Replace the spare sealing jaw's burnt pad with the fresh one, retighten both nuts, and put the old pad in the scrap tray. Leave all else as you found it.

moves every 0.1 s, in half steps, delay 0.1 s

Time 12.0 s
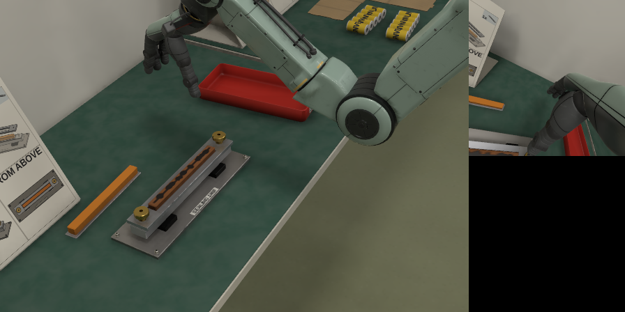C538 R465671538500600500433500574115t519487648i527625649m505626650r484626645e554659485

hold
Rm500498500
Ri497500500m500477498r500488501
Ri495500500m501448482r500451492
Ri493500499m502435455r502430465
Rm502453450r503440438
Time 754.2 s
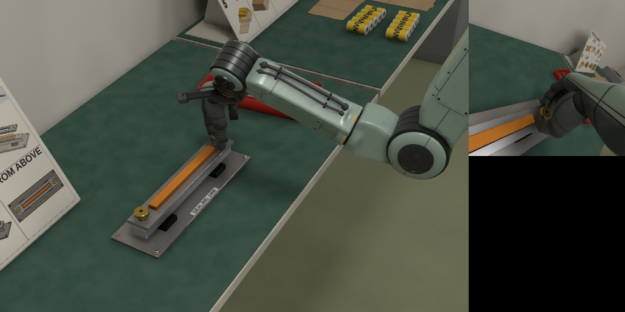C538 R487705535501600500479500598035t519529648i531583650m508583649r487549579e574668473

R500500500500466502500i500501500
R502500498500458500500
R500498500500454500500
R500500500500454500500
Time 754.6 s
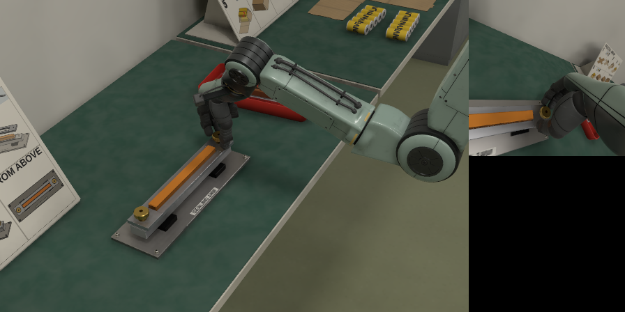C538 R487705535501600500452500588037t519528648i531584650m508584650r487549580e580670472

R500500502500454502500
R502500500500452502500
R502498500500452500500
R500500500500452500500
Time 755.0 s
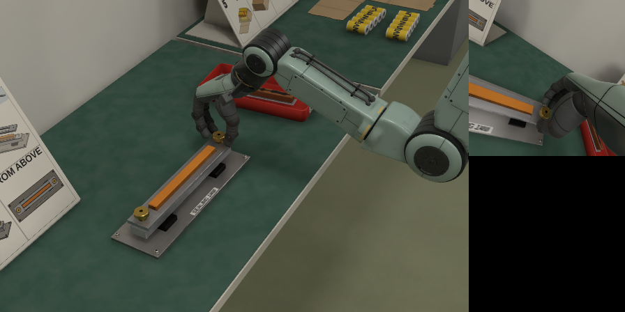C538 R487705535500600500424500565037t519528648i531584650m508584650r487549580e582670474

R500502500498454502500
R500502500498454502500
R500500502500454500500t500501500i500499500
R500498502500462500500t501505500i499497500m500498500r500500499
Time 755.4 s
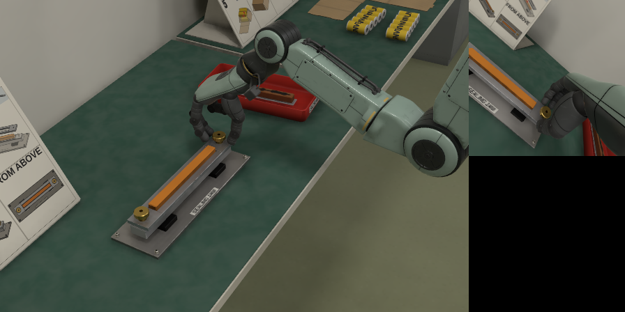C538 R487705535500600500406500534037t519528648i531584650m508584650r487549580e582669478

R502500500498470500500t500501500i500499500m500501500r500500501
R500500500498478500500m500499500
R500500500500484500500r500500501
hold
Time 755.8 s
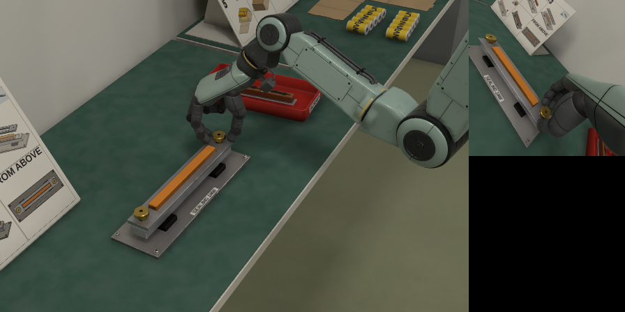C538 R487705535500600500401500512035t519530648i531583650m508584650r487549580e580668481

hold
hold
Rt500502500i500498500m500498500
Rt500504500i500497500r500500499
Rt500500501i500499500m500500501
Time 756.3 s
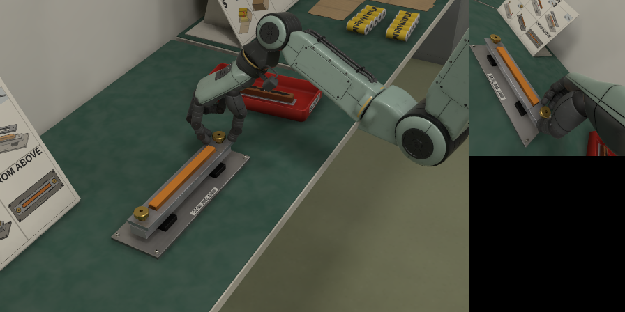C538 R487705535500600500401500511032t520531648i531581650m508582649r487549580e580668481

Rt500500501m500500501
Rt500501500i500497500m500498500
Rt500506500i500495500m500494500
Rt500507500i500494500m500494500
Rt500506500i500494500m500495500
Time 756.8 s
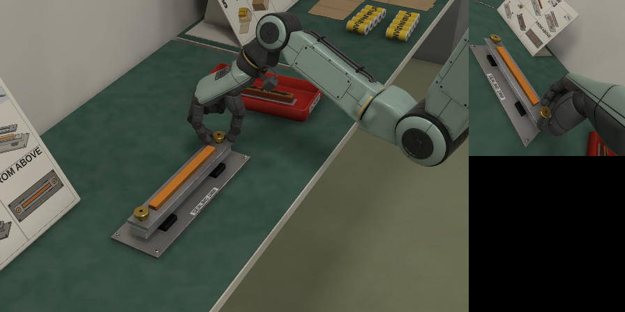C538 R487705535500600500401500511025t520534649i531578650m508578650r487549579e580668481

Rt500503499i500499499m500499499
Rt501511496i499495498m500495497r500500498
Rt502520494i498492497m500492496r500500496
Rt502524492i498489497m499490496
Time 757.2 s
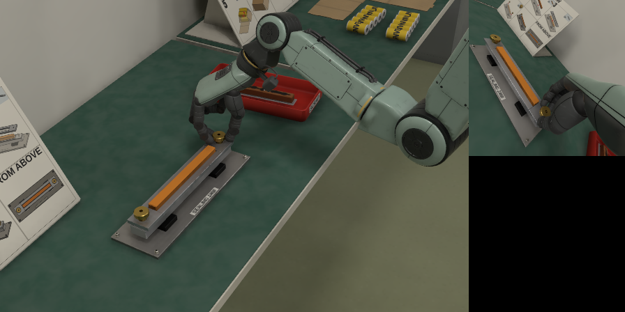C538 R487705535500600500401500511020t520536649i531575650m508575649r487549578e580668481

Rr500500496
Rr500500497
Rm500491497r500500497
Rr500501497
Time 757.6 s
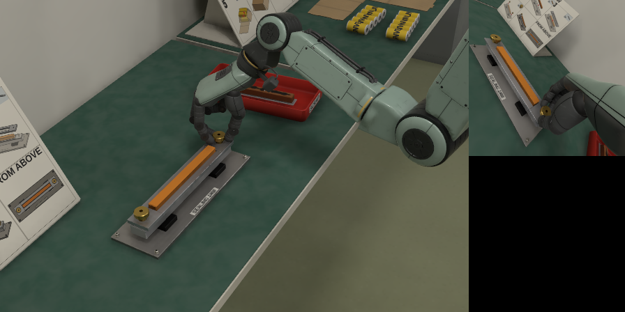C538 R487705535500600500401500511018t520537648i531575650m507575649r487549573e580668481

Rr500501497
hold
Rr500501497
hold
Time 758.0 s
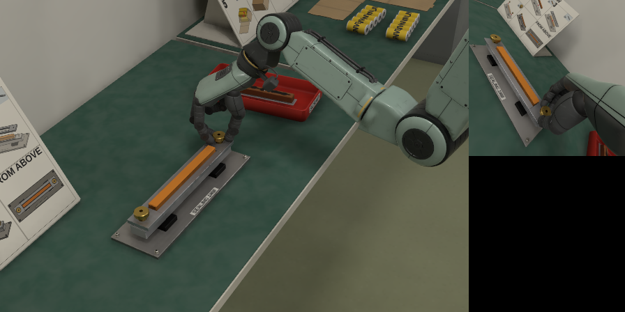C538 R487705535500600500401500511018t520537648i531575650m508575649r487550570e580668481

R498500500500504500500
R498500500500508500500t501522493r499501499
R500500500500510500500
R498500500500510500500
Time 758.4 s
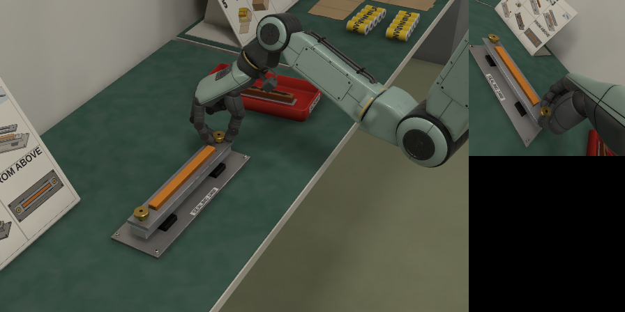C538 R487705535500600500401500515018t519537648i531575650m508575649r486551568e581669480

R498500502500510500500
R500500502500512500500
R500500502500512500500
R498500502500510500500
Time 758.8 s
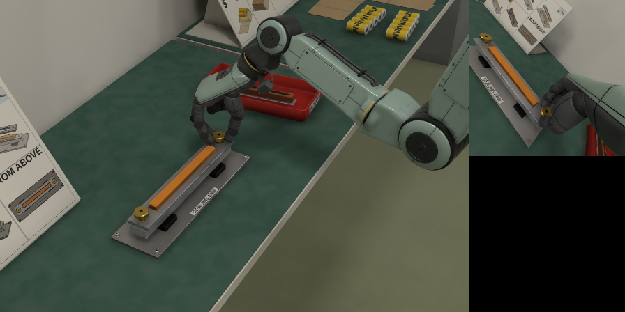C538 R487705535500600500403500523018t518537648i531574650m508575649r486551568e581669479

R500500502500510500500
R500500502500512500500
R498500502500512498500t505522493
R498500502500512498500
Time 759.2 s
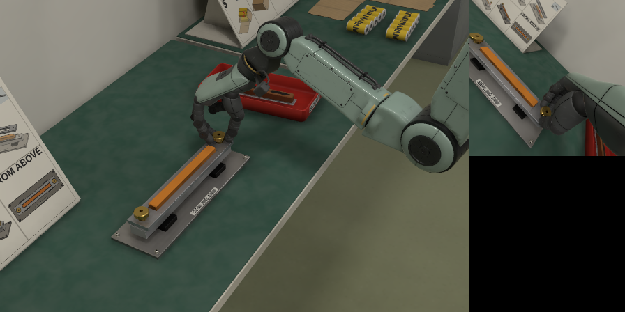C538 R487705535500600500405500531018t516537648i531574649m508575650r486551568e582670478

R500500502500512500500
R500500502500512500500
R500500502502512500500t508522493
R500500502502512500500
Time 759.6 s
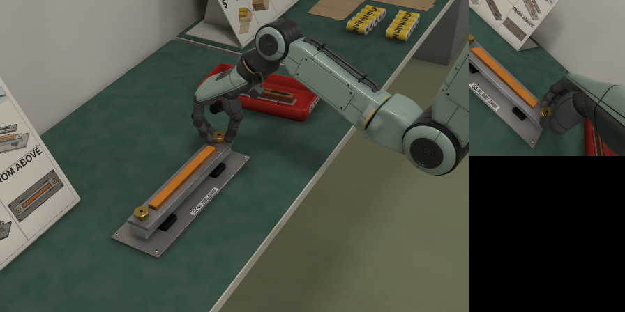C538 R487705534500600500408500539018t516537648i531573649m508575650r486551568e582670476

R500500504500512500500
R500500502500512500500
R500500502500512500500
R498500502500510500500
